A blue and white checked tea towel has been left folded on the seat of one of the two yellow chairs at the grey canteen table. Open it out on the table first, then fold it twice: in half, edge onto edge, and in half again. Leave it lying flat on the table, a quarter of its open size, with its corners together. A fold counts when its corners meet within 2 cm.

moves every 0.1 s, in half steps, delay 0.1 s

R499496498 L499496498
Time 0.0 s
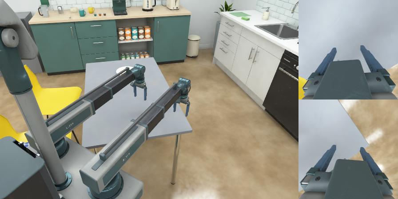C537 R552742525500600500583500445080e539679503 L481742571500600501584500446080e468679549

R497496493 L484496503500498500500
R494496485500500500497 L457496507500494500500
R492496475 L427496511500492500500
R489496470500500500495 L406496514500490500500
R488496466 L394496512500488500500
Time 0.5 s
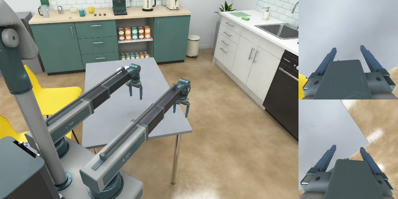C537 R551742521500600500583500445080e538679500 L470742573500600501586500450080e460679550

R487496464 L391496509500486500500
R488496462 L390496507500486500500
R488496462500500500496 L390496503500488500500
R488496462 L391496498500488500500
R488496462 L391496494500486500500
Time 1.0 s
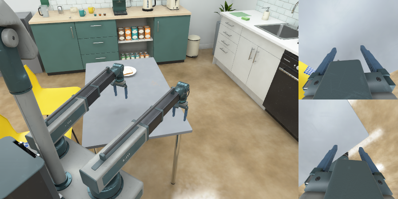C537 R548742511500600500583500445071e535679491 L441742575501600500592500460080e435679551

R488496462 L392496491501486502500
R488496462500500500495 L392496487501486502500
R488496462 L393496482500486500500
R487496460 L393496478500486500500
R487496460 L396496474501486502500
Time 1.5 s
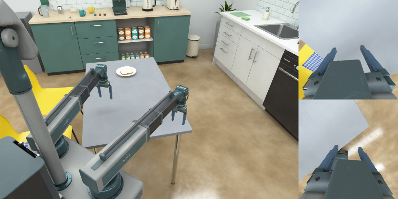C537 R545742502500600500583500445066e532679481 L415742572501600500596499471080e410679547

R487496460500500500496 L396496470501486502500
R487496460 L396496465500484500500
R487496458 L398496463500484500497
R486496456 L400496458498486501500
R486498456500500500495 L402496452499486503500
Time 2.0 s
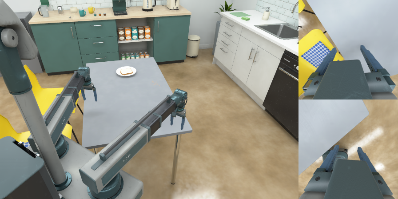C537 R542742491500600500583500445062e528679471 L385742563501600501599499486080e386679538

R486498456 L405496449501484502500
R486498456 L405496445500484500500
R486498456 L408496441500484500500
R486498456500500500495 L411498438501484502500
R487498453 L415498432499484503500
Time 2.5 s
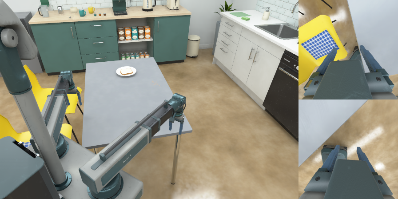C537 R538742479500600500583500445052e524679460 L359742548501600500600499501077e365679525

R486498452500500500497 L418498428498482501500
R484498452 L421498425500482500500
R484498452 L425498421501482502500
R485498450498498501497 L430498417499482503500
R485498448498498501495 L433498413498482501500
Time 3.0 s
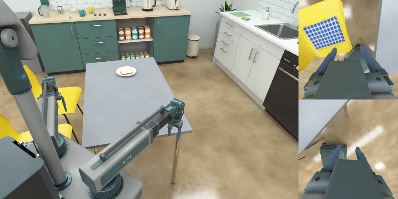C537 R534742467500600501584500445046e519679448 L338742528500600501599500517077e348679506

R483498451 L439498411500482500500
R483498451 L445498410500482500500
R488498455 L455498419499484503500
R489498463 L467498436499488503500
R493498477 L480498458498492501500
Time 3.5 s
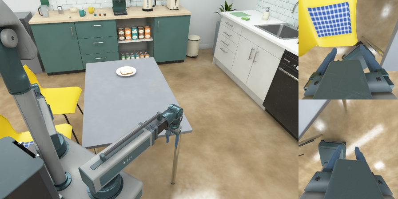C537 R531742454500600500584500446044e515679436 L324742506500600500595500532077e338679486

R498498490500500500497 L492498482
R501498497
R500498500500500500497 L500498500
hold
hold
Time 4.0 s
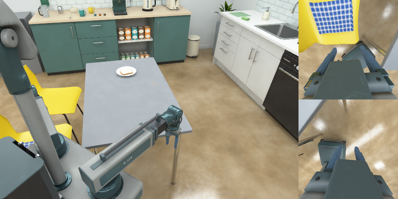C537 R530742452500600500584500446041e513679434 L322742502500600500594500535077e336679482

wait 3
L488498523
L479498543
L482498536
hold
R501498497
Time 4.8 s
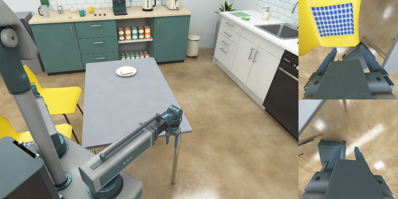C537 R530742452500600500584500446041e513679434 L319742509500600499594500535077e333679488

hold
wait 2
R499500498 L500500500
R499506498 L500506500
R500514500e500516500 L501514497e501516497
R502524499e500526500 L501524497e501526497
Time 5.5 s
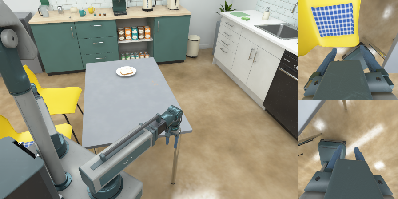C537 R530743452500600500584500446041e513680434 L319743509500600500594500535077e333680488

R502532499e500534500 L500532500e501534497
R499540498e500540500 L500540500e500540500
R499548498e497544499 L499548498e501544497
R500554500e498546501 L499554498e501546497
R500556500e500544500 L500556500e501544497
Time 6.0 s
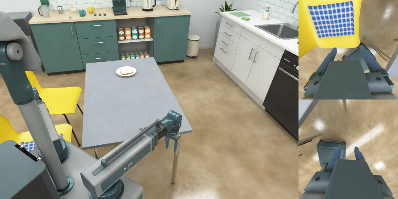C537 R530752452500600500584500446041e513690434 L319752508500600500594500535077e333690488

R500556500e500544500 L502556499e502544499
R501556497e499544498 L502554499e501544497
R501558497e499544498 L499556498e501544497
R499556498e500544500 L499556498e499544498
R500556500e498544501 L499556498e501544497
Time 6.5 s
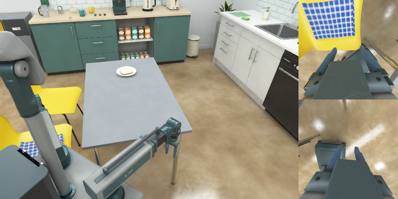C537 R530765452500600500584500446041e513702434 L319765508500600500594500535077e333702488

R500556500e500544500 L500556500e502544499
R500556500e500544500 L500556500e502544499
R499556498e500544500 L500556500e501544497
R499556498e500544500 L501556497e501544497
R502556499e500544500 L501556497e501544497
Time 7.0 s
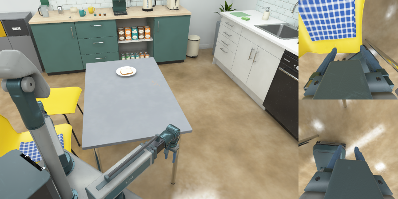C537 R530777452500600500584500446041e513715434 L319777508500600500594500535077e333715488

R502556499e500544500 L500556500e501544497
R500556500e500544500 L500554500e500544500
R499558498e497544499 L500556500e501544497
R499556498e499544498 L499554498e501544497
R499556498e500544500 L499556498e501544497
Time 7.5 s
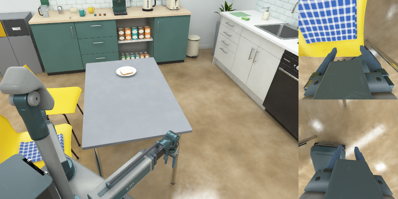C537 R530790452500600500584500446041e513727434 L319790508500600500594500535077e333727488

R500556500e500544500 L500554500e501544497
R500556500e500544500 L500556500e502544499
R502556499e500544500 L502554499e501544497
R502556499e500544500 L501556497e501544497
R500554500e500544500 L499554498e501544497
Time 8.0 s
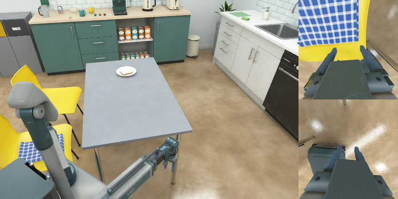C537 R530802452500600500584500446041e513740434 L319802508500600500594500535077e333740488

R499550498e497544499 L500548500e500544500
R499540498e497542499 L500540500e500542500
R500528500e500530500 L500528500e502530499
R500514500e500516500 L499514498e501516497
hold
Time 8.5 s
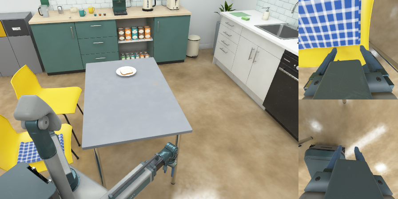C537 R530813452500600500584500446041e513751434 L319813508500600500594500535077e333751488

hold
L499496498502500499469
L497498493504498494500
L493496490504498490500
L494496492503500492500
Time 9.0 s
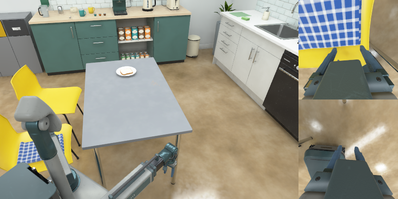C537 R530814452500600500584500446041e513751434 L319814508502600501594498535077e332751487

hold
hold
hold
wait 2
R500502500 L502502499
R500516500e500518500 L502516499e500518500
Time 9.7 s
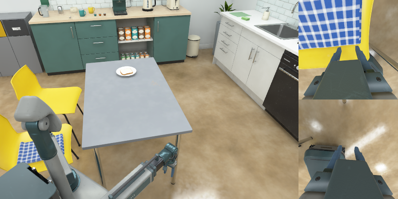C537 R530814452500600500584500446041e513751434 L318814507505600502593494535046e330751485

R499534498e499534498 L500534500e500534500
R501548497e499544498 L500546500e498544501
R502550499e500546500 L499550498e500546500
R500548500e500544500 L499548498e500544500
R500538500e498540501 L500538500e498540501
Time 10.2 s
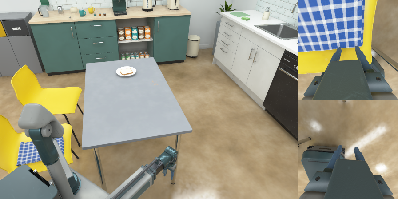C537 R530823452500600500584500446041e513760434 L318823507505600502593494535046e330760485

R500520500e498522501 L500520500e498522501
hold
hold
hold
hold
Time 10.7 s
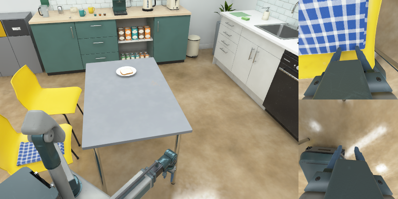C537 R530828452500600500584500446041e513765434 L318828507505600502593494535046e330765485

hold
R499500498 L500500500
R499502498
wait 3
L502500499
R502502499 L502502499
hold
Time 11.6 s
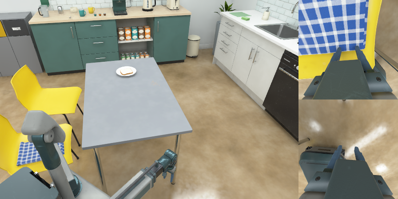C537 R530829452500600500584500446041e513766434 L318829507505600502593494535046e330766485

hold
L499498498
R500500500
L500500500
R500502500
L500500500
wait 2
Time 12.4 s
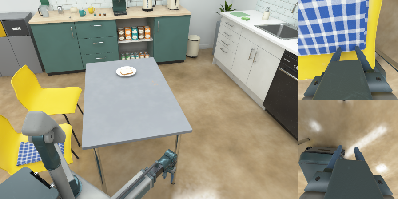C537 R530829452500600500584500446041e514767434 L318829507505600502593494535046e330767485

hold
hold
R499500498 L499500498
hold
R500500500 L500500500
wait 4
L500496500
R500496500
hold
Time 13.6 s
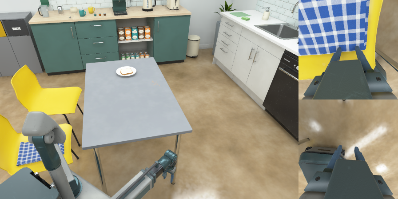C537 R530830452500600500584500446041e513767434 L318830507505600502593495535046e330767485

hold
hold
L500498500500500500490
hold
hold
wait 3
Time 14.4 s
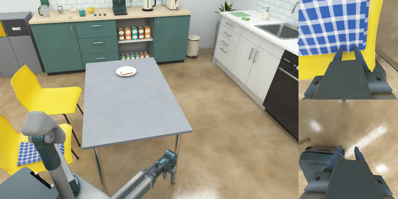C537 R530829452500600500584500446041e514767434 L318829507505600502593495535036e330767485

L499498498500500500490
L499498498500500500490
hold
L502498499
L502498499502500499490
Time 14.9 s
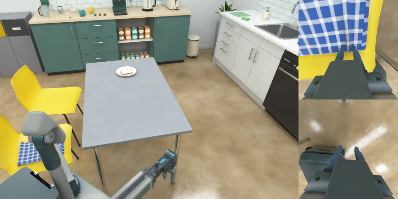C537 R530829452500600500584500446041e514767434 L318829507505600502593495535026e330767485

L500498500502500499490
hold
hold
L502498499499500498493
hold
L500498500500500500500
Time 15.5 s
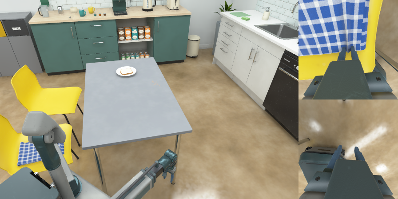C537 R530829452500600500584500446041e514767434 L318829507506600503593494535016e330767485

hold
hold
hold
L500498500500500500495
hold
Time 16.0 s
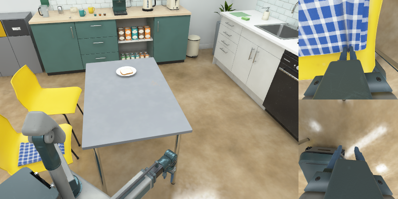C537 R530829452500600500584500446041e514767434 L318829507506600502593494535003e330767485

hold
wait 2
L501498497500500500490
hold
hold
L500498500
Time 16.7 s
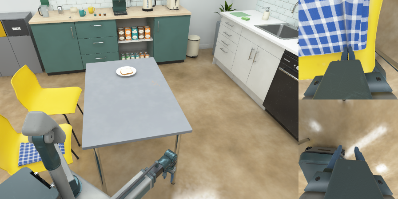C537 R530829452500600500584500446041e514767434 L318829507506600502593494535002e330767485

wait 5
R499492498e497494499 L500492500e500494500
R499484498e497486499 L500484500e500486500
R500474500e500476500 L500474500e500476500
R500466500e500468500 L499466498e500468500
R500458500e500462500 L501458497e500462500
R500452500e500458500 L502450499e500458500
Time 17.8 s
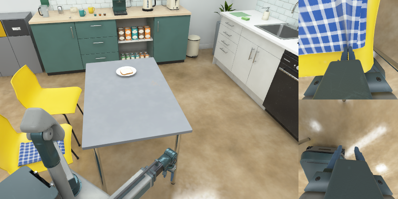C537 R530825452500600500584500446041e513762434 L318825507506600502593494535002e330762485

R502444499e500456500 L500444500e500456500
R501440497e500456500 L500440500e498456501
R499440498e499456498 L499440498e499456498
R500440500e498456501 L499440498e500456500
R500442500e498456501 L500440500e500456500
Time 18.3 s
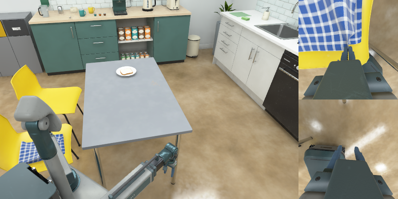C537 R530813452500600500584500446041e513750434 L318812507506600502593494535002e329750485

R500438500e500456500 L500438500e500456500
R499440498e499456498 L500438500e500456500
R499440498e500456500 L502438499e500456500
R502440499e500456500 L502438499e502456499
R502440499e500456500 L499438498e500456500
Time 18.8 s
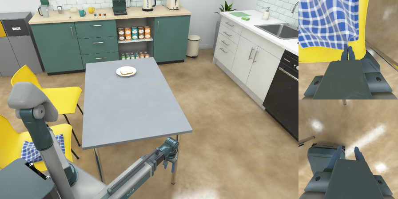C537 R530800452500600500584500446041e513737434 L318800507506600502593493535002e329737485

R500440500e500456500 L499438498e500456500
R499440498e497456499 L500438500e500456500
R500440500e498456501 L500438500e500456500
R500440500e500456500 L500440500e500456500
R500440500e500456500 L499440498e500456500
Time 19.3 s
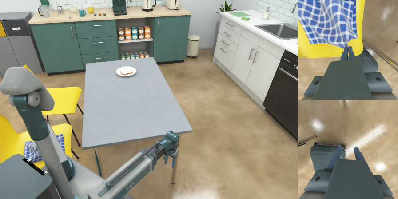C537 R530788452500600500584500446041e513725434 L318787507506600502593494535002e329725485

R499442498e499456498 L501440497e502456499
R501440497e499456498 L502440499e500456500
R501440497e500456500 L500438500e500456500
R500440500e500456500 L500440500e500456500
R500442500e498456501 L499442498e500456500
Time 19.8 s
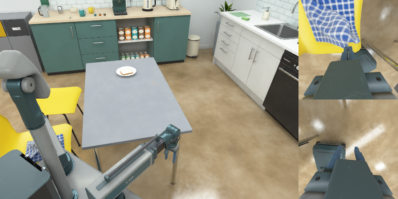C537 R530775452500600500584500446041e513712434 L318775507506600502593494535002e329712485

R500440500e498456501 L499440498e500456500
R499440498e500456500 L499440498e500456500
R499442498e500456500 L502440499e500456500
R502446499e500456500 L502444499e502456499
R502454499e500456500 L500452500e503456501
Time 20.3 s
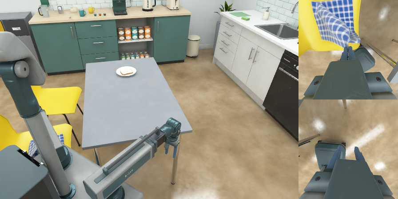C537 R530763452500600500584500446041e513700434 L318762507506600502593494535002e329700485

R500464500e500466500 L500464500e500466500
R499480498e497480499 L499478498e500480500
R499492498
hold
hold
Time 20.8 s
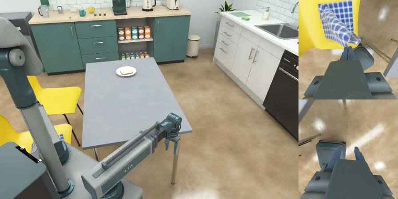C537 R530755452500600500584500446041e513692434 L318755507506600502593494535002e329692485

hold
L502496499
hold
hold
hold
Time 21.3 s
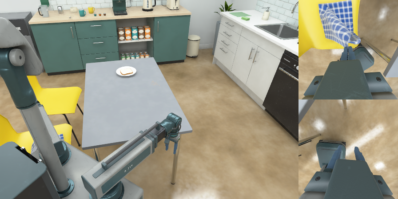C537 R530755452500600500584500446041e513692434 L318755507506600502593494535002e330692485

L500498500498498510500
L503498501493498518500
L507496501488498529500
L508490503486498534500
L508484503487498536500
L508478503488498538500
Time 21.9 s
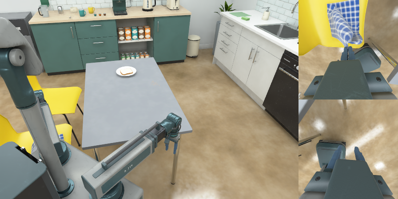C537 R530755452500600500584500446041e513692434 L319754507487599494592514536002e340692489

L512472503488498538500
L518466506490498537500
L520462507492498538500
L522456506494496537500
L525452507495496539500
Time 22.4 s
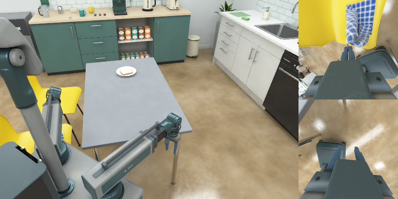C537 R530755452500600500584500446041e513692434 L323747509454587484580548535002e359692495

L527446508497498538500
L531442511499500539500
L533440512501500539500
L540438512504500540500
L547436513507500538500
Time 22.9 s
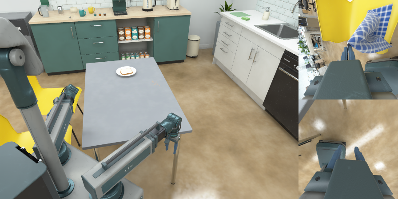C537 R530755452500600500584500446041e513692434 L331734512427566482558574535002e378692499

L557438517513502536500
L568444521520504531500
L584464523526504521500
L597486524530504509500
L604504521530504498500
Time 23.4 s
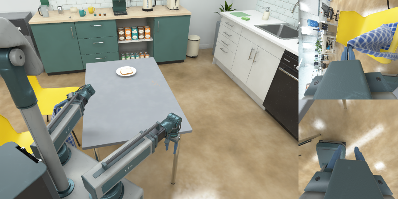C537 R530755452500600500584500446041e513692434 L348720518411544491535582546002e399692498

L607516516527504491500
L608524513524504485500
L609528511523502482500
R500498500 L608532513522502480500
L607532518519500479500
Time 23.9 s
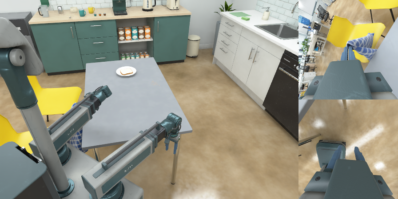C537 R530755452500600500584500446041e513692434 L377724523414550506542565563002e420692496

L607534522517500478500
L607534527516498476500
L602534535516496476500
L597534546513496475500
L590532560513496475500
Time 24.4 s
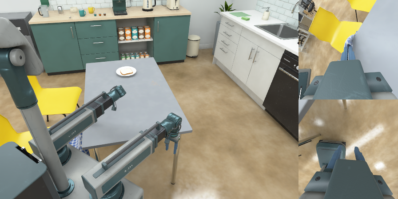C537 R530755452500600500584500446041e513692434 L406733530425564514552545573002e439692500

L580530572513496475500
L574530582511496474500
L571530585511496474500
L569528586511494474500
L567526587510494472500
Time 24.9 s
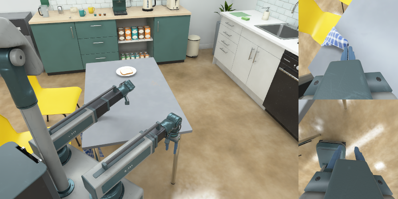C537 R530755452500600500584500446041e513692434 L428741550440578519556525579002e451692517

L568524589510496472500
L566522589510496472500
L566520589508496473500
L569518590508496473500
L570514590510494472500
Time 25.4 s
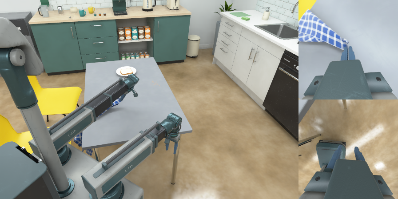C537 R530755452500600500584500446041e513692434 L446748574459589523556504583002e458692538

L570510588509494470500
L575508586513496469500
L582500581516498467500
L591490566523500471500
L598478548531500476500
